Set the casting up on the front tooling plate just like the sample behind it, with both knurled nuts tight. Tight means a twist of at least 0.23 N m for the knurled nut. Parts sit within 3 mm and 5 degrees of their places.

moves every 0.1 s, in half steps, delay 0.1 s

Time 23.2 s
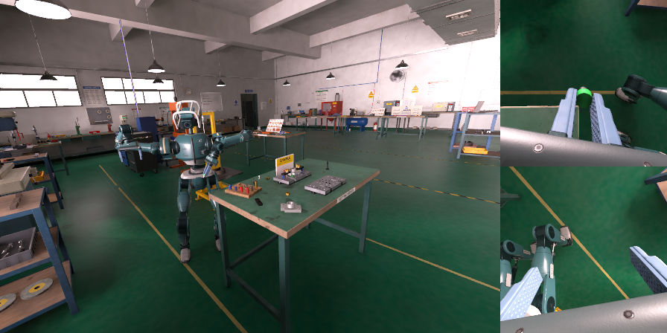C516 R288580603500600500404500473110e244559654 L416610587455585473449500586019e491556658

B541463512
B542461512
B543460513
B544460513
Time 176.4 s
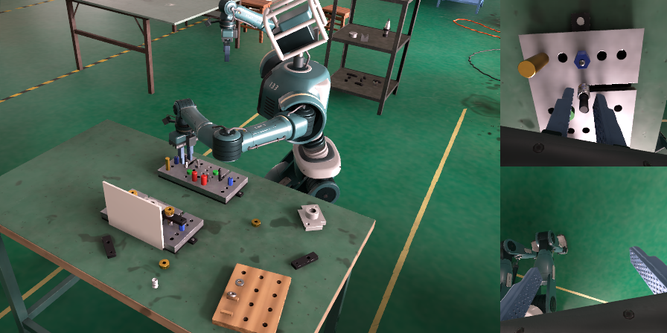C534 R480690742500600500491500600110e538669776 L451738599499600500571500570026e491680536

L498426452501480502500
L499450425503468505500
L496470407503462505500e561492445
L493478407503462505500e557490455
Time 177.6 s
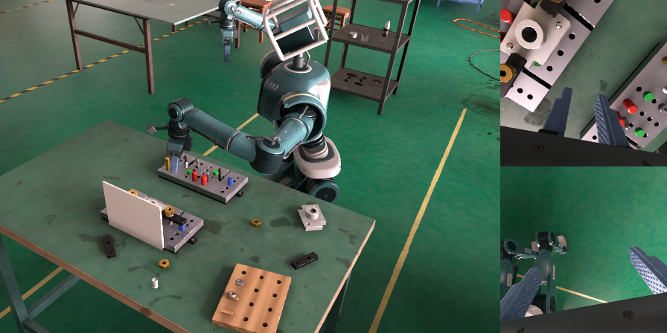C534 R480690742500600500491500600110e538669776 L449715549488599500506500600030e519675515

L495482409500462507500
L494482411497462507500
L495482409496462505500
L497480405497462507500e518496495
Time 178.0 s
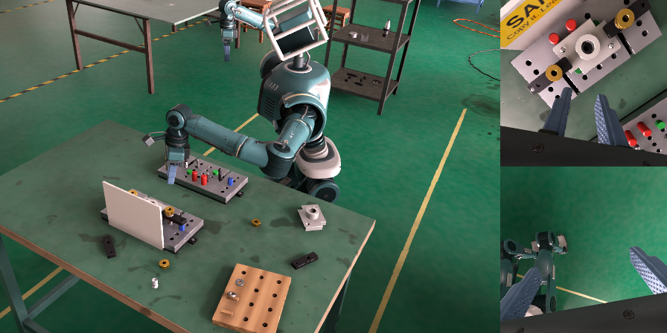C534 R480690742500600500491500600110e538669776 L448711530484599496478500598030e526676512

L499480405497462507500e517492496
L500480410496462505500
L498480411496462505500
L499478408496462505500
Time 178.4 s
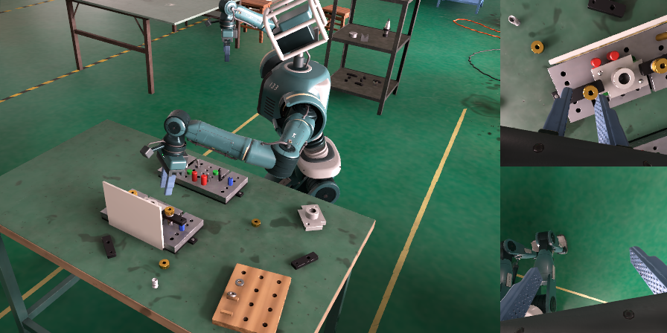C534 R480690742500600500491500600110e538669776 L447707510482598490452500588030e529675511

L499484405496462505500
L496496407495462506500
L497516409493462505500
L497534409493462505500
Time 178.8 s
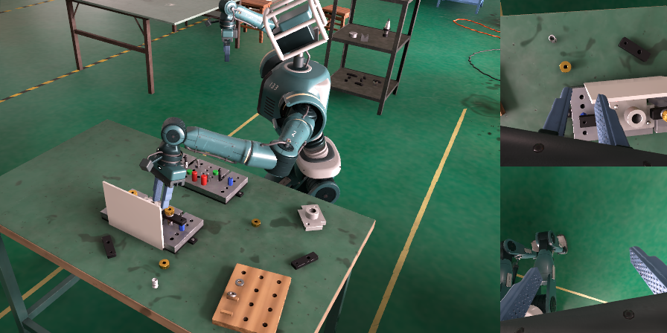C534 R480690742500600500491500600110e538669776 L447705491482597482429500571030e528674512

L499558415493464505500
L499576422495468503500
L499588432494472502500
L497590443494476502500
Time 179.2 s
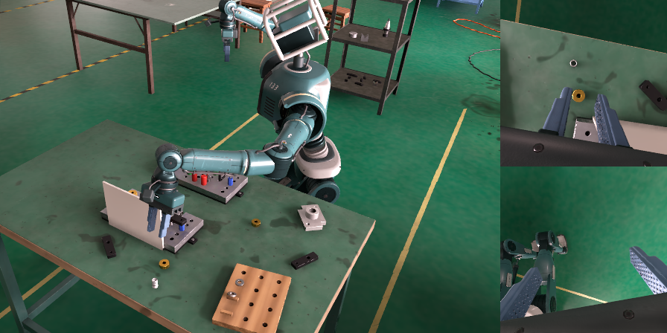C534 R480690742500600500491500600110e538669776 L447718473485596475414500551030e525677512

L498596452497480502500
L500594461497484502500
L502580474497488502500
L501560487498494501500e490512502
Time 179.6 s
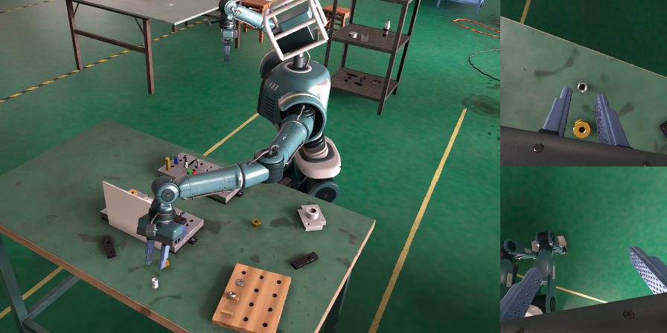C534 R480690742500600500491500600110e538669776 L447737464488595470408501538030e521682514

L501532494
hold
hold
hold
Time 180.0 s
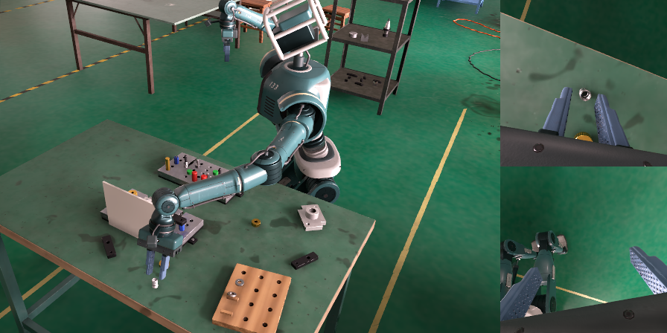C534 R480690742500600500491500600110e539669776 L447743462488595470407500537030e519684514

L494522499
L489542498
L490546500
L497532500
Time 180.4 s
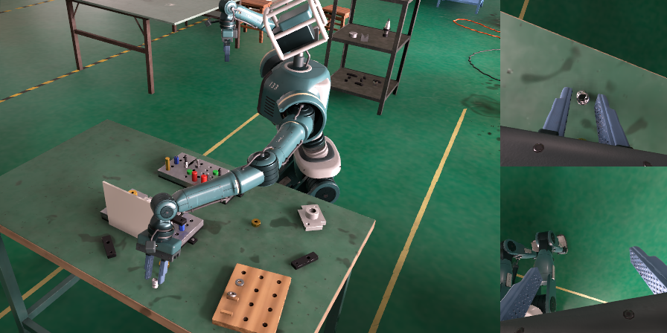C534 R480690742500600500491500600110e539669776 L445748462488595470407500537030e517686515

L500518500
hold
hold
L500500500500500500470
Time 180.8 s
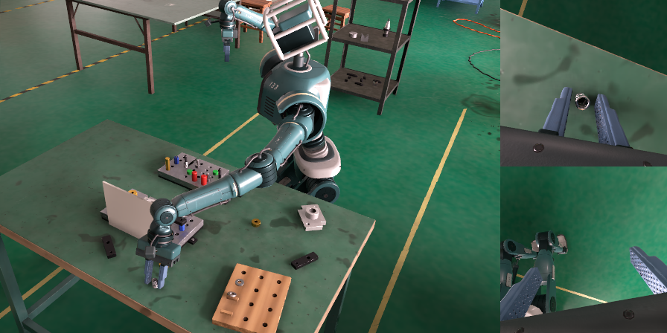C534 R480690742500600500491500600110e539669776 L445752462488595470407500537030e516688516

hold
L500500500
hold
hold
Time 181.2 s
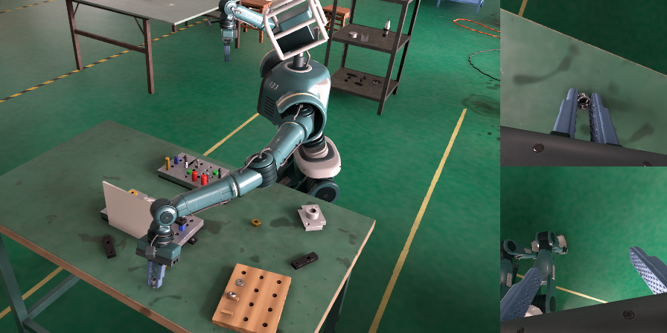C534 R480690742500600500491500600110e539669776 L445752462488595470407500537015e516688516

hold
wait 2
L500476503500502500500
L499450508500506500500
L495420518500514500500
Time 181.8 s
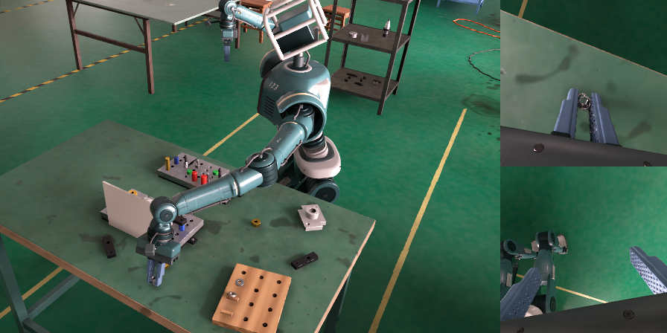C534 R480690742500600500491500600110e539669776 L445748463488595470407500538015e517687516

L492402527500522500500
L492392537500530500500
L492394545500536500500
L491400557500546500500
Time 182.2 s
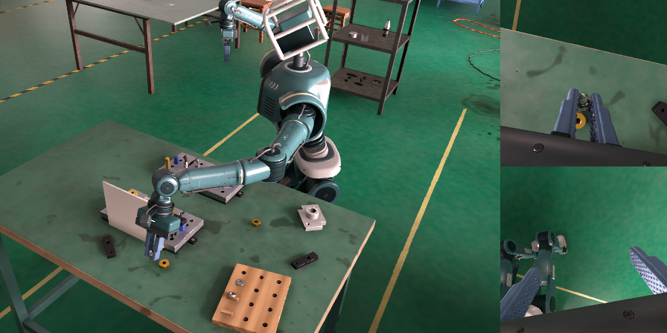C534 R480690742500600500491500600110e539669776 L444728469482594472416500554015e522680513

L489406568500554500500
L491410575500562500500
L493418578502564499500
L496444581502566499500
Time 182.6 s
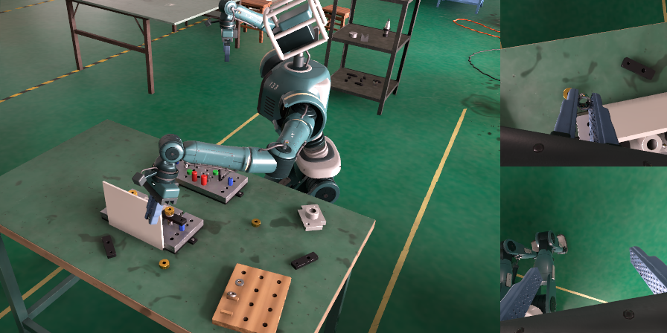C534 R480690742500600500491500600110e539669776 L442708483472594481444500583015e527676512

L498472584500568500500
L502494584500570500500
L505502584502570499500
L509510582502568499500
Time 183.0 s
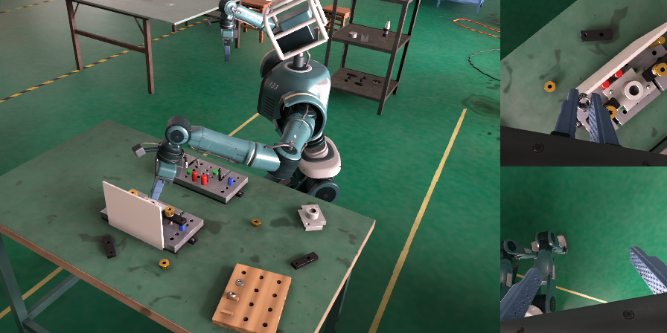C534 R480690742500600500491500600110e539669776 L442702501467594496491501600015e530675511

L512514580502568499500e513498498
L515516580502568499500e513500498
L517518581500568500500
L521520578500568500500
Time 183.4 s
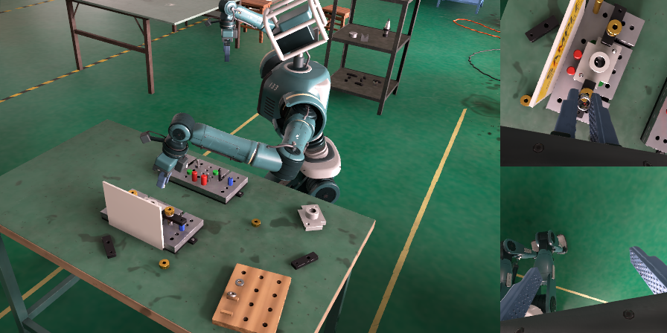C534 R480690742500600500491500600110e538669776 L445705518470594512540501592015e533676510

L524522576502570499500
L527522574502568499500
L531524576500570500500
L534522574500570500500
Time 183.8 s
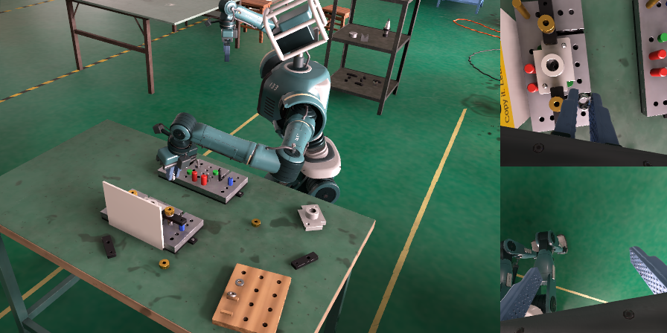C534 R480690742500600500491500600110e538669776 L450710534479595525579501561015e533677510

L536522572502568499500
L539522570502568499500
L544522569500568500500
L545522568500568500500
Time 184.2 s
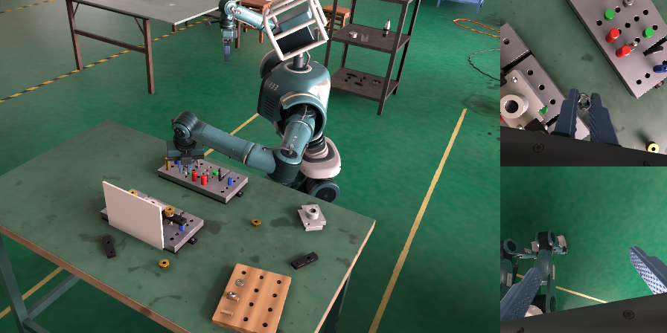C534 R480690742500600500491500600110e538669776 L458715549494595532599501515015e531679510

L544522567500568500500e482496505
L549522563500568497500
L554518563500568500500
L556522563500570500500
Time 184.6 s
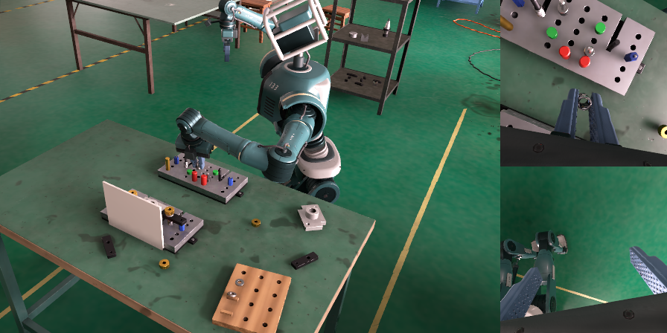C534 R480690742500600500491500600110e538669776 L469719563511595530594500465015e528679511

L555524561500568500500
L551526559500566497500
L547528557502564499500e462502515
L534534542500550500500e471502511
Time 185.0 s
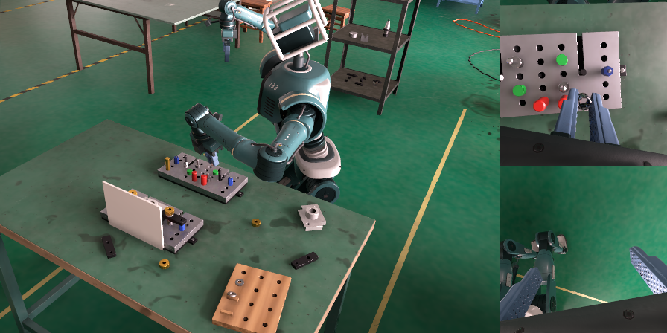C534 R480690742500600500491500600110e538669776 L480724576524595521566500424015e522680513

L523536526500530500500
L512526511500514500500
hold
hold
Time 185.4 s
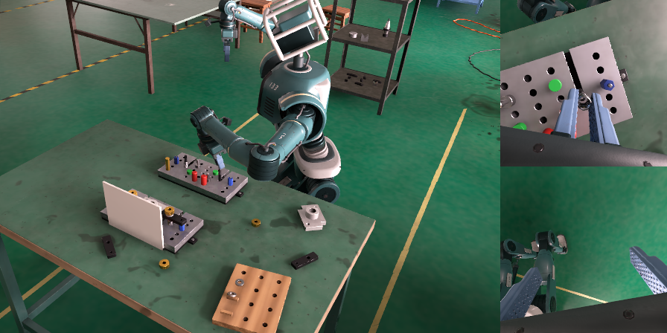C534 R480690742500600500491500600110e538669776 L484730581528595516549500413015e517681515

hold
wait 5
L500502500
L501506502
L501510502
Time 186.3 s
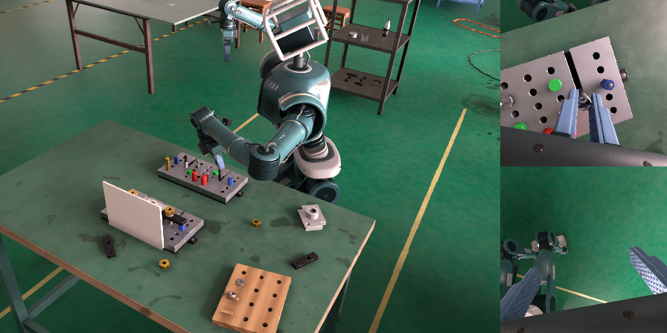C534 R480690742500600500491500600110e538669776 L484731581528595516549501413015e517681515

L500510500
L500508500
L500508500
L500508500
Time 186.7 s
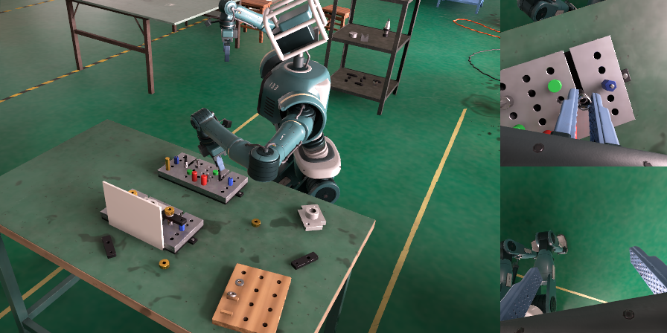C534 R480690742500600500491500600110e538669776 L484732581528595516549501413015e517682515

hold
L500502500
hold
hold
L500516500
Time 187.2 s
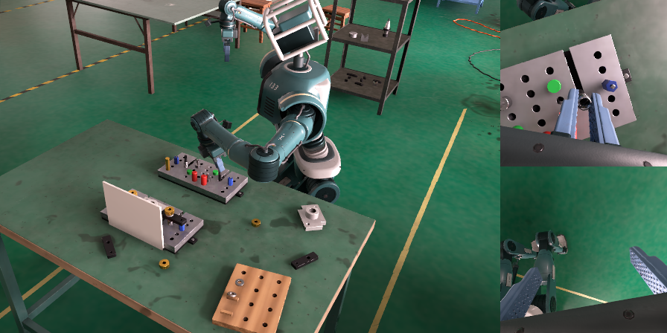C534 R480690742500600500491500600110e538669776 L484733581528595516549501413015e517682515

L501534502
L501542502
L500540500
L500532500500500500500
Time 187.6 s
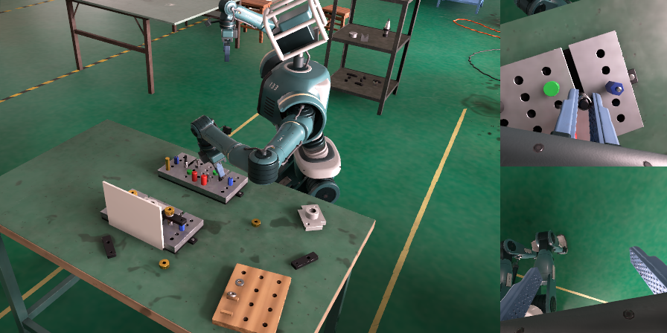C534 R480690742500600500491500600110e538669776 L484740581528595516549501413015e517684515

L500522500
L500510500
L500504500
hold
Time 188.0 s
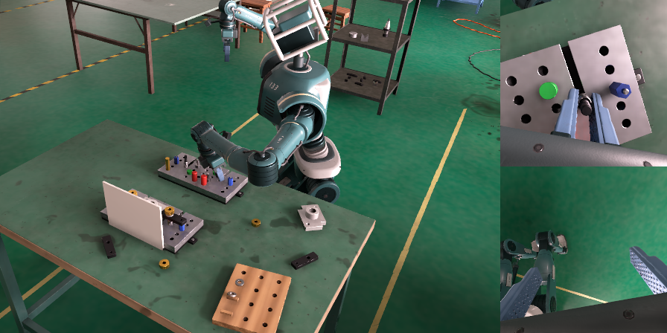C534 R480690742500600500491500600110e538669776 L484744581528595516549500413015e517686515

hold
L499500498500500500514
L500500500500500500511
L500500500
hold
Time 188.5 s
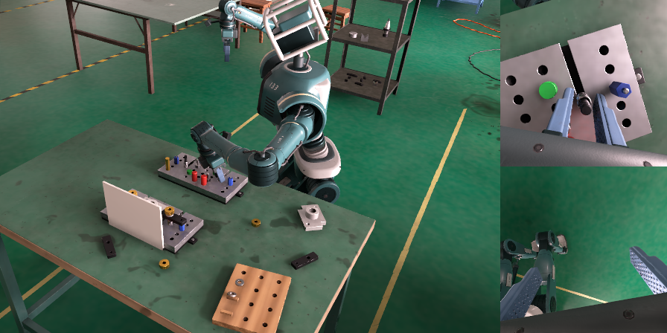C534 R480690742500600500491500600110e538669776 L484744581528595516549500413029e517686515

L500496500
L500482500
L499464498
L493444490498500504500
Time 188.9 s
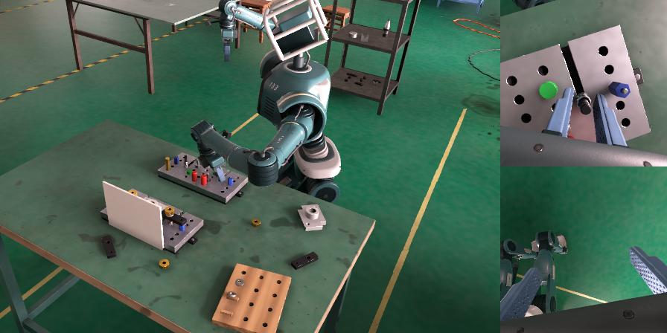C534 R480690742500600500491500600110e538669776 L484743581528595516549500413026e517686515

L486432483496502508532e506470498
L483440480494502509500
L485458479496502508500
L491482487496502505500
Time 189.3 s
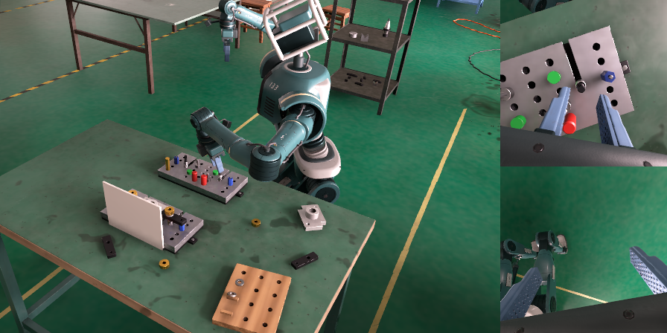C534 R480690742500600500491500600110e538669776 L482730578523596514548501413039e518680515

L497494495
hold
hold
B500500503
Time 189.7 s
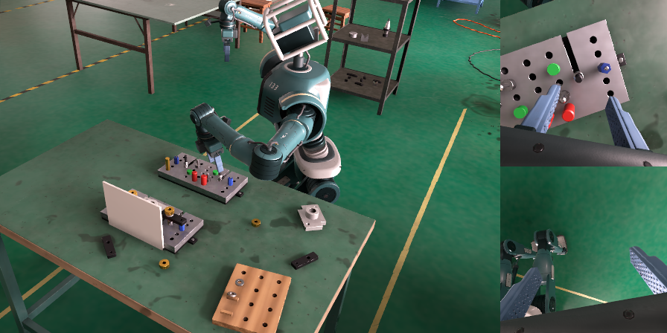C534 R480690742500600500491500600110e538669776 L481728577521597512548500412058e519680514

B498499511
B496498523
B494496535
B492495546
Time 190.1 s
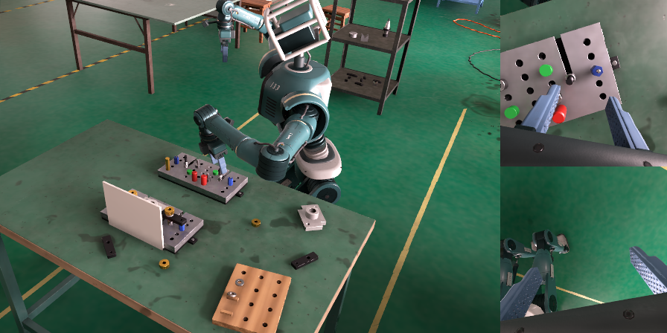C534 R477690739500600500487500599110e535669776 L485728574521597513552500414058e524680514

B491494556
B490493565
B489492572
B487491576
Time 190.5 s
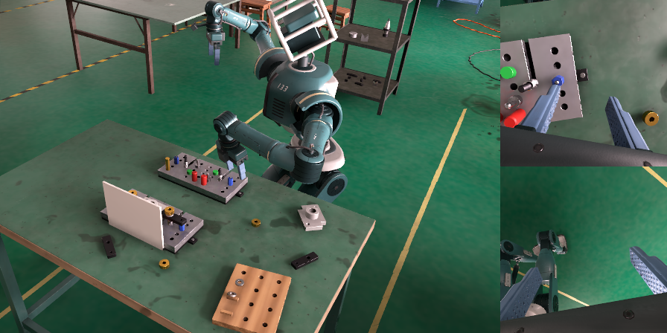C534 R466690727500600500470500595110e518669773 L501728566518597516565500424058e548680513

B487491580
B487491579
B488491578
B488492576
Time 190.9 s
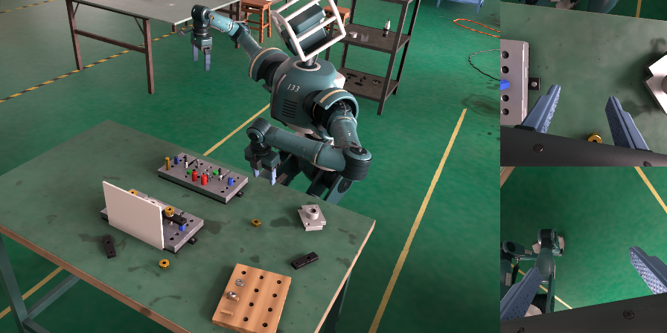C534 R454690708500600500449500586110e494669765 L526728559514597520581500442058e583680519

B489493570
B489493564
B491494556
B493495545
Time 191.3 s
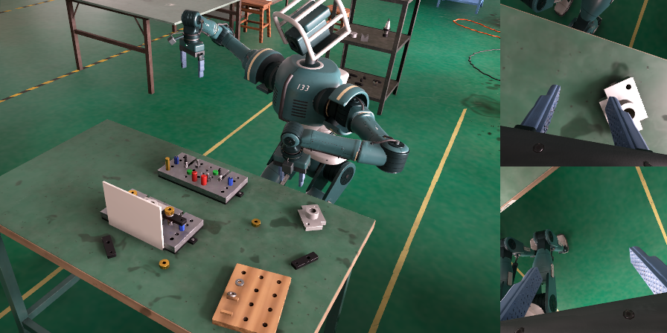C534 R447690690500600500433500574110e474669753 L548728559510597522591500459058e613680531

B495496534
B496498522
B498499510
hold
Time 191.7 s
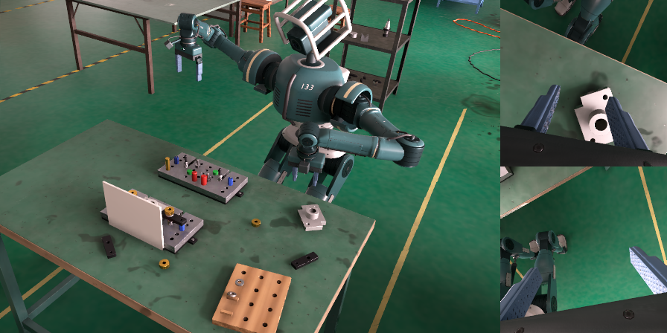C534 R445690681500600500426500568110e465669746 L557728560508597523595500467058e627680539

hold
hold
hold
L506510481492502503500
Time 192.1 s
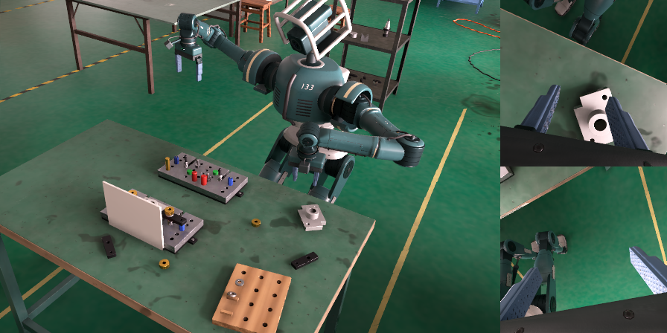C534 R445690681500600500426500568110e465669746 L557728560508597523594500467058e627680539

L515522458485502506500
L526538433477504509500
L533548418471504511500
L526548433475504510500
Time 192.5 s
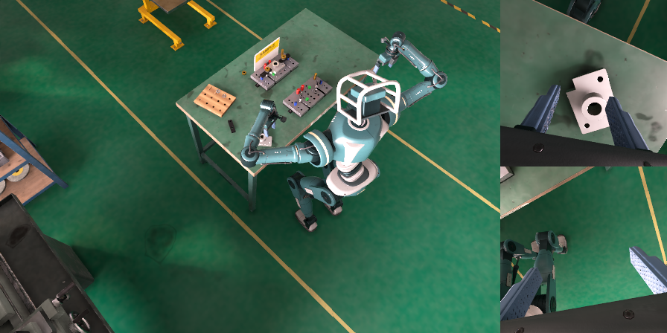C564 R687851577500600500585500553110e744830541 L530895500510599494442501419058e503842433

L453540497510504513500
L477524499505502507500
L493510499502500504500
L500500500
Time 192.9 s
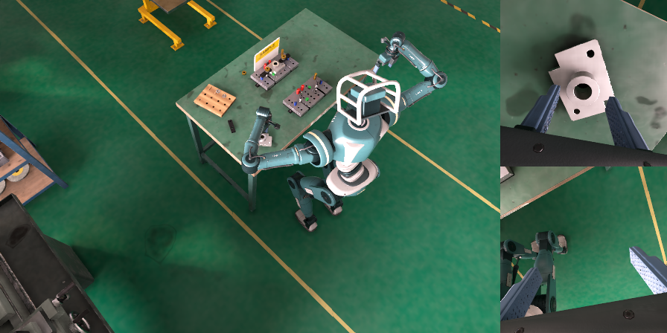C564 R687851577500600500585500553110e744830541 L521902500501600500440501420058e505844426

hold
hold
L500500500
L500510500
L500530500
